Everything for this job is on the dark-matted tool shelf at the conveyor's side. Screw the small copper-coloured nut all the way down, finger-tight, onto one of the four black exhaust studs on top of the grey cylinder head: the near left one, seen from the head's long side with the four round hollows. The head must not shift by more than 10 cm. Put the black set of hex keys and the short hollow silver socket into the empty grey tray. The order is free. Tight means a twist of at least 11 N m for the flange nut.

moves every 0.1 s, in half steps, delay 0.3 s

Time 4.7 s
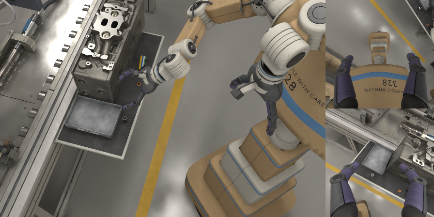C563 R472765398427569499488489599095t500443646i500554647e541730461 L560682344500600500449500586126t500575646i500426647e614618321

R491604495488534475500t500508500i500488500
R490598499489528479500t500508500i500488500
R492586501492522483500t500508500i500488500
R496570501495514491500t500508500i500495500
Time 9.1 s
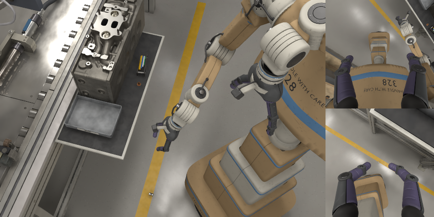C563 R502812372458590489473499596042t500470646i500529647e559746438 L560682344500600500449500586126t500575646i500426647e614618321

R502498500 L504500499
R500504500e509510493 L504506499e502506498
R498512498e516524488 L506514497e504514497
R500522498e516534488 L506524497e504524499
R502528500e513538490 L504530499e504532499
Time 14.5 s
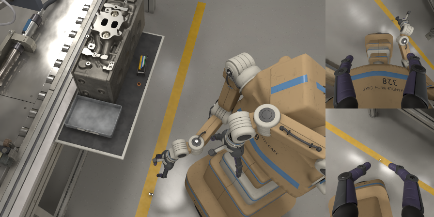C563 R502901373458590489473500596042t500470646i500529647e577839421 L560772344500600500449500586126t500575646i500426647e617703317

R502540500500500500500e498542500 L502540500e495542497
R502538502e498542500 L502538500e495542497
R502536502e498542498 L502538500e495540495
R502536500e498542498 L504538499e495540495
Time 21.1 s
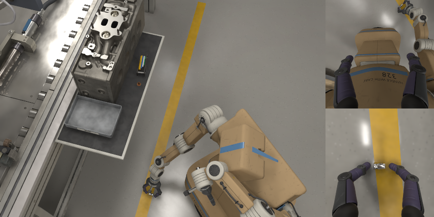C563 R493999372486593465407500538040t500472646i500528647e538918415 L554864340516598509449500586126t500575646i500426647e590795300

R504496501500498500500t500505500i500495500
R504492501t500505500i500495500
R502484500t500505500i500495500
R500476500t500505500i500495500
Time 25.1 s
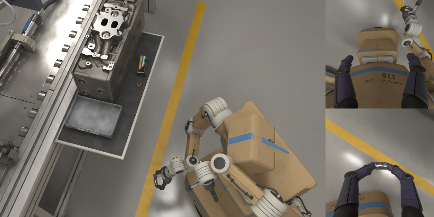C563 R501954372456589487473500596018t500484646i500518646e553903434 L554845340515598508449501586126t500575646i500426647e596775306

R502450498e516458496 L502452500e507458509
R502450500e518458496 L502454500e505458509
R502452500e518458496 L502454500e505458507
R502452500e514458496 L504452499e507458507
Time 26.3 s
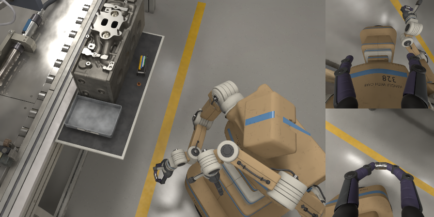C563 R501926372456589488473500596018t500484646i500518646e561875432 L554816341515598509449500586126t500575646i500426647e601746312

R502458500500500500500e512460496 L502460500e503462504
R500454500e508460497 L502456500e503462506
R502454500e507460495 L502456500e503462506
R504456499e509460495 L504458499e501462504
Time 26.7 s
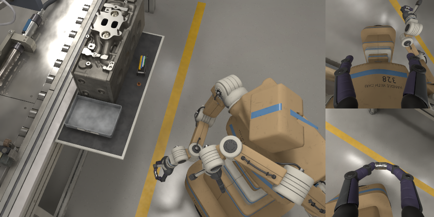C563 R502917372456589487473500596018t500484646i500518646e563868432 L554808340515598509449500586126t500575646i500426647e602739313

R502456500e507458495 L504456499e501462504
R502452500e505456495 L502452500e503460506
R502456500e507458495 L502458500e501460504
R502458500e507458495 L504460499e500462502
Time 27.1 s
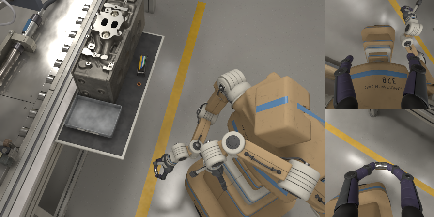C563 R502907372456589487473500596018t500484646i500518646e564857431 L554798340515598509449500586126t500575646i500426647e604728314

R502456500e507458495 L504458497e500462502
R502454500e505458495 L502454498e503460504
R502454500e505458495 L502456500e501460504
R502454500e505458495 L504456499e501460504
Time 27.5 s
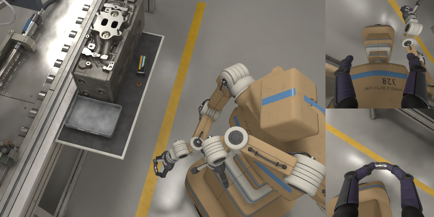C563 R501899372456589487473500596018t500484646i500518646e566847430 L554789340515598509449500586126t500575646i500426647e604719315

R502456500e503458495 L504458499e500462502
R502456500e503458495 L502456500e500462502
R502454500e503456495 L502454500e500460502
R504458501e505458495 L504458499e500462500
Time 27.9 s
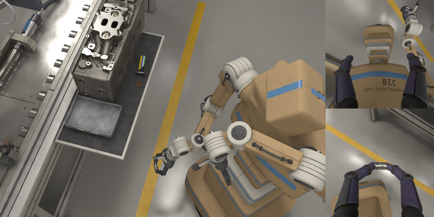C563 R502889372456589487473500596018t500484646i500518646e567838430 L554780340515598508449501586126t500575646i500426647e605710316

R502456502e505458495 L504458497502500500500e500460500
R502460500e505460493 L504462497e498464500
R502464498e507460491 L502466500500500500500e498464500
R504472499e509464493 L502472500e498466500
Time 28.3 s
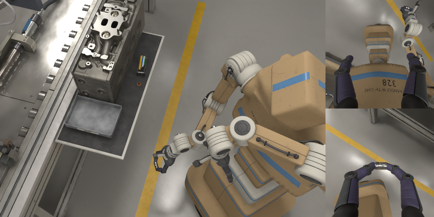C563 R502881372456589487473500596018t500484646i500518646e568829430 L554771340515598509449500586126t500575646i500426647e606701316

R504480501e505474495 L504480499e498478498
R502484500500500500500e501486496 L504486499e500488498
L502492500e500496498
R502494500
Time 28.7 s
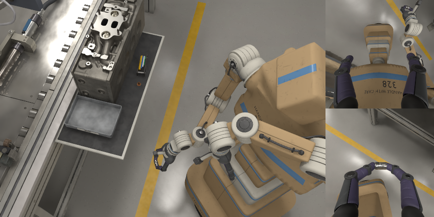C563 R502875372456589488473500596018t500484646i500518646e570823429 L554765340516598509449501586126t500575646i500426647e606695316

hold
hold
hold
R502494500 L504494499
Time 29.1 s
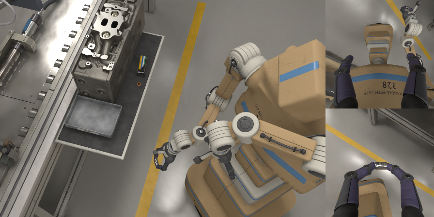C563 R502874372456589488473500596018t500484646i500518646e570821429 L553764340516598509449500586126t500575646i500426647e606694316

R502486500e497490496 L504486499e500492500
R502474500e497478496 L504476499e502478500
R502462498e499464496 L504464499e502466500
R502452498e497458496 L504454499e502460500
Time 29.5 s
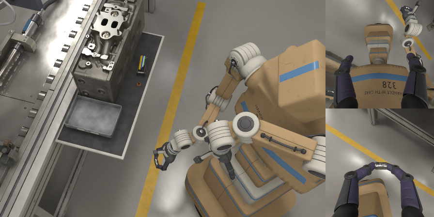C563 R502873372456589488473500596018t500484646i500518646e570821429 L553763340516598509449500586126t500575646i500426647e606693316

R502444500e494456499 L504446499e502458502
R502446500e496456499 L504448499e500460502
R502450500e497456496 L504450499e500460502
R502454500e499458496 L504454499e500460502
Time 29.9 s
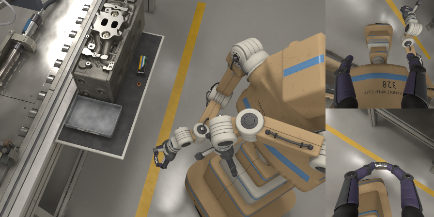C563 R502865372456589487473500596018t500484646i500518646e570815429 L554755340516598509449500586126t500575646i500426647e607686316

R502456500e501458496 L504458497e498462500
R502458502e501458496 L504460497e498462500
R502454500e500458498 L502456500e498460500
R502458500e501458496 L504458499e498462500
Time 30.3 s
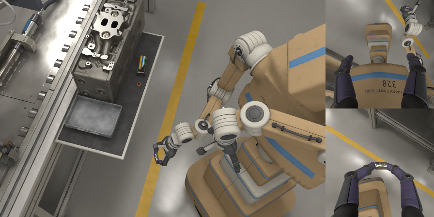C563 R502854372456589487473500596018t500484646i500518646e569803429 L554744340516598509449500586126t500575646i500426647e608675317

R502458500e501458496 L504458499e498462500
R504456499e501458496 L504458499e498462500
R504452499e499456496 L504454499e498460500
R502456500e501458496 L504458499e498462500
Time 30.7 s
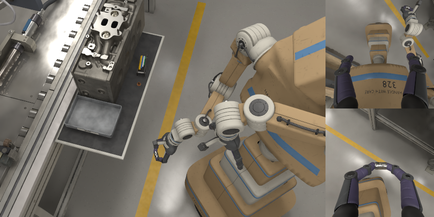C563 R502845372456589488473500596018t500484646i500518646e570794429 L554735340516598509449500586126t500575646i500426647e608666317

R502458500e501458496 L502458500e498462500
R502454500e499456496 L502454500e498460500
R504454499e499458496 L504456499e498460498
R504458499500500500500e501458496 L504460499e498462498
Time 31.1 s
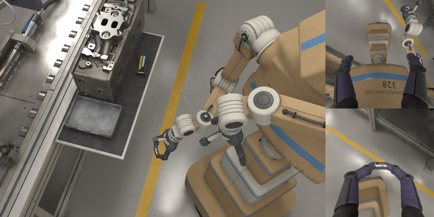C563 R502836372456589488473500596018t500484646i500518646e570785429 L554726340516598509449500586126t500575646i500426647e608657317

R502468500e507458493 L504468497e495462497
R502480500e507472493 L504480497e495476497
hold
hold
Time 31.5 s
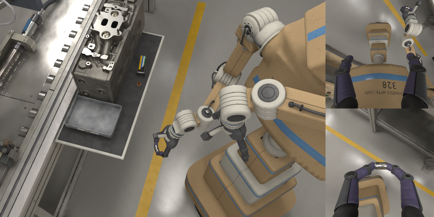C563 R502828372456589488473500596018t500484646i500518646e571776428 L553718340516598509449500586126t500575646i500426647e608648317

hold
hold
R496468503499502506500
R488440504498506512500
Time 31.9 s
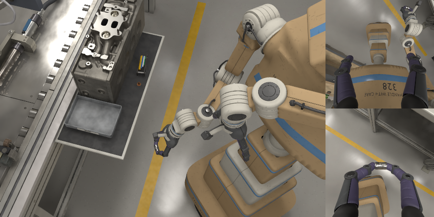C563 R502827372456589488473500596018t500484646i500518646e571775428 L553717340516598509449500586126t500575646i500426647e608647317

R481418507496508517500t500507497
R473406510497510519500t500508497i500490496e378456535
R463406513497512519500t500509496i500487495e356432538
R450416521499514518500t500510496i500485494e376428536
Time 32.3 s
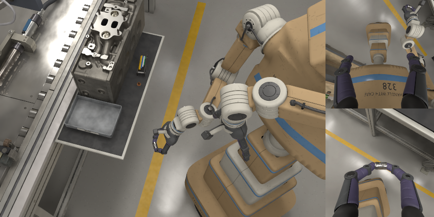C563 R499817373449585488476500597018t500484646i500518646e563773433 L554717340516598509449500586126t500575646i500426647e608647317

R433428530498514516500t500511496i500483493e434454521
R421444529498512512500t500512495i500481492e496498501
R413464528499510508500t500510496i500483493e543534478
R404484534501510506500t500511495i500481492
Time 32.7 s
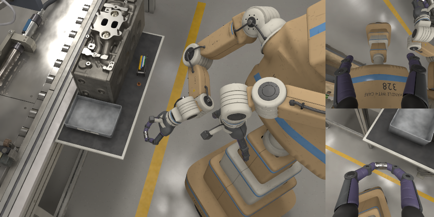C563 R487799378437577491486500599017t500485645i500518646e538759441 L553717340516598509449500586126t500575646i500426647e608647317

R403502540501510504500
R401512540501510504500t500511496
R402512538501510504500
R406508533500510502500
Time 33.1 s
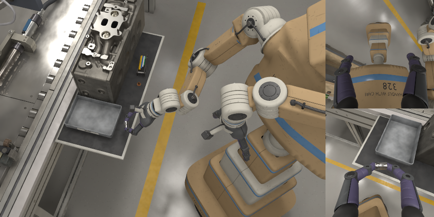C563 R467795385434575496493500600017t500485645i500518646e548767433 L554717340516598509449500586126t500575646i500426647e608647317

R411506531498508502500
R421506527499506504500
R434506521501506504500
R448504515500504502500
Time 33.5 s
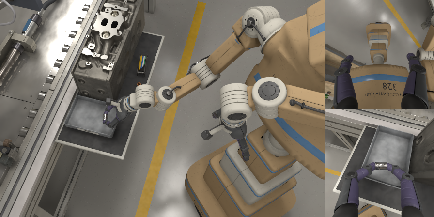C563 R446799394433575501500499600017t500485645i500518646e545764422 L553717340516598509449500586126t500575646i500426647e608647317

R461500511498504502500
R471498510
R486496504
Rt500509497i500484494
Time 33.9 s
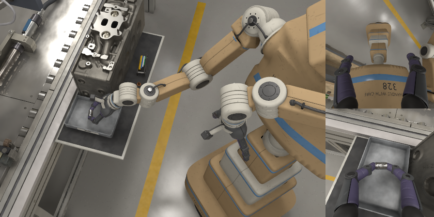C563 R434801398433574503504499600017t500485645i500518646e539759419 L553717340516598509449500586126t500575646i500426647e609646317

Rt500505498i500490496
R504494499t500504499i500492497
R502498500i500491497
R495512505
R491524507
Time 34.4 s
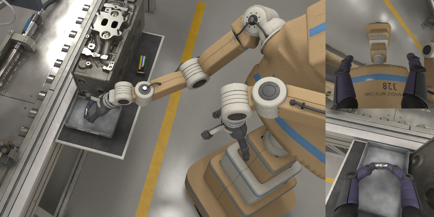C563 R431801399432573503505500600017t500485645i500518647e536756418 L553717340516598509449500586126t500575646i500426647e609646317

R493526507
R499524504t500507498i500489496
R502518502t500508497i500487495
R504512499t500505498i500492497
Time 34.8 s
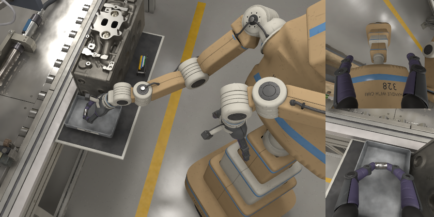C563 R429805400432574503505500600018t500484646i500518647e534754417 L553717340516598509449500586126t500575646i500426647e609646317

R504504499
hold
Ri500491497
hold
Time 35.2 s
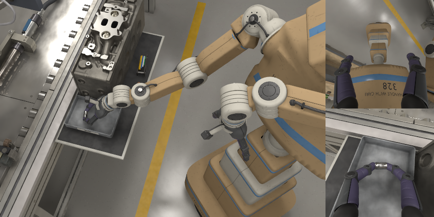C563 R429810400432573503505500600018t500484646i500518647e533753417 L553717340516598509449500586126t500575646i500426647e609646317

hold
hold
hold
hold
R506494501
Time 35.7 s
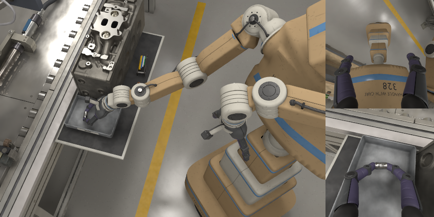C563 R429810400432573503505500600018t500484646i500518646e533753417 L553717340516598509449500586126t500575646i500426647e609646317

hold
hold
hold
R504498499t500502499i500496498
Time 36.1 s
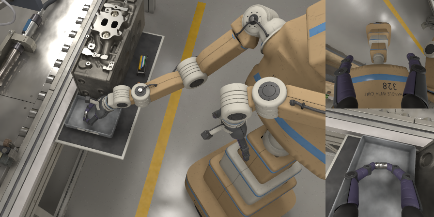C563 R429810400432573503505500600018t500484646i500518646e534754417 L553717340516598509449500586126t500575646i500426647e609646317

Rt500501500i500499500
R504498499t500498500i500502500
Rt500495500i500504500
Rt500489500i500509500
Rt500488500i500510500
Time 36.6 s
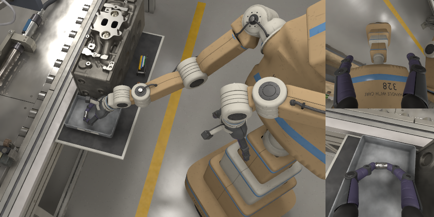C563 R429810400432573503505500600019t500484646i500519646e534753417 L553717340516598509449500586126t500575646i500426647e609646317

Rt500488500i500510500
Rt500492500i500508500
Rt500493500i500508500
R504494499i500504501
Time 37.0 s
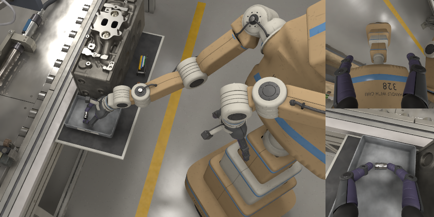C563 R429810400432573503505500600038t500472645i500527646e533753417 L553717340516598509449500586126t500575646i500426647e609646317

R504492499t500504500i500494500
R502492500t500514498i500481496
Rt500523494i500468489
Rt500522493i500470488
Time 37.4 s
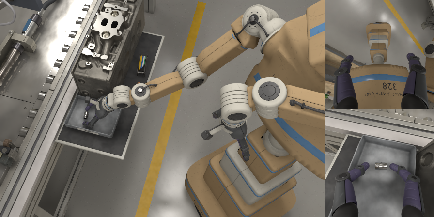C563 R429810400432573503505500600050t500466645i500532646e533753417 L553717340516598509449500586126t500575646i500426647e609646317

Rt500492503i500513504
Rt500488504i500517505
Rt500486503i500519504
Rt500494501i500509502
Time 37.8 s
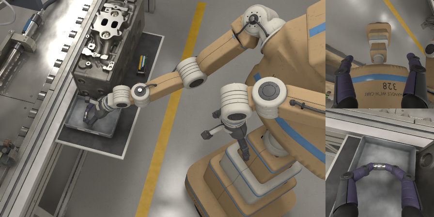C563 R429809400432573503505500600019t500480643i500516643e533753417 L553717340516598509449500586126t500575646i500426647e609646317

Rt500496500i500505500
Rt500496499i500504499
Ri500503499
hold
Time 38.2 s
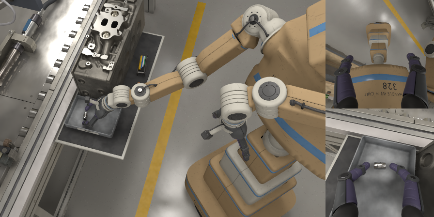C563 R428809400432573503505500600048t500468647i500532647e533753417 L553717340516598509449500586126t500575646i500426647e609646317

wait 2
R504494501
R504484501e497484492 L504488499e496496501
R504470499e498466482 L504474499e496480501
R504454497e498450474 L506458499e496466501
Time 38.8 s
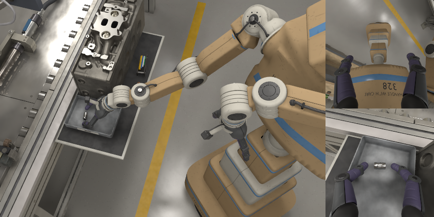C563 R428809400432573503505500600055t500464646i500535646e533753417 L553717340516598509449500586126t500575646i500426647e609646317

R504444499e498444474 L506446499e496460501
R506444501e497446478 L504448499e496462501
R506452501e496446482 L504456499e494464501
R504454499e494444483 L504456499e494464501
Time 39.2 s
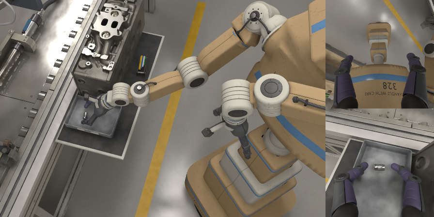C563 R428803400432573503504500600055t500464646i500535646e534745413 L554711340516598509449500586126t500575646i500426647e609639317

R504454499e494442483 L504456499e494464499
R504460499e492440485 L504464497e494464499
R506478499e490450489 L506480499e492474497
Re491472493 Le494492499
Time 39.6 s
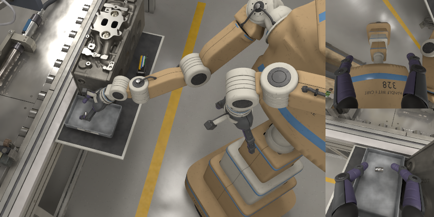C563 R428793400432573503504500600055t500464646i500535646e534735409 L553701340516598509449500586126t500575646i500426647e609630317

L504498499
hold
hold
hold
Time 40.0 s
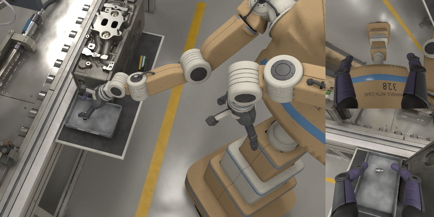C563 R428789400432573503504500600055t500464646i500535646e534729407 L554697340516598509449500586126t500575646i500426647e609626317

hold
Re494504517
Re496510527
Re494508529
Rt500498500i500503500e494506527
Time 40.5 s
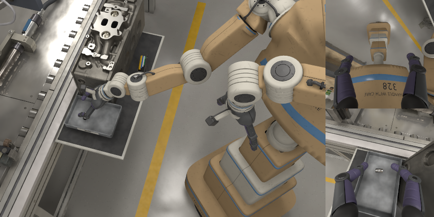C563 R428789400432573503505500600055t500464646i500535646e534730408 L553697340516598509449500586126t500575646i500426647e609626317

R521496489t500486500i500515500
R543496472t500474500i500526500
R567496460500500500500t500472501i500531500e547536491
R587496458500502498500t500478500e560542494
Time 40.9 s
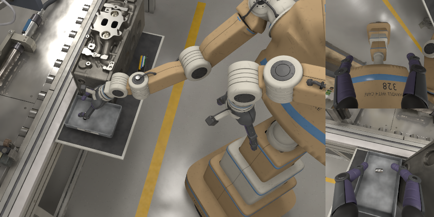C563 R429789400432573504505500600057t500463646i500536647e535734413 L553697340516598509449500586126t500575646i500426647e609626317

R600498464499504496500t500490500
R607502469501504496500t500495499
R603504488501504494500
R602506510501506492500t500499500i500501500
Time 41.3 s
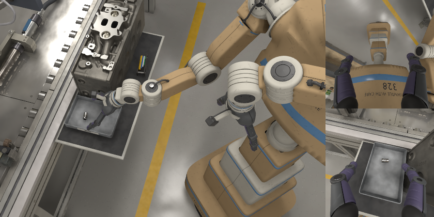C563 R444789392433574503505501600120t500432646i500568647e549743412 L554697340516598509449500586126t500575646i500426647e609626317

R590506538503506492500e544528538
R576506566505504493500
R555506587505502493500
R538504602505502493500
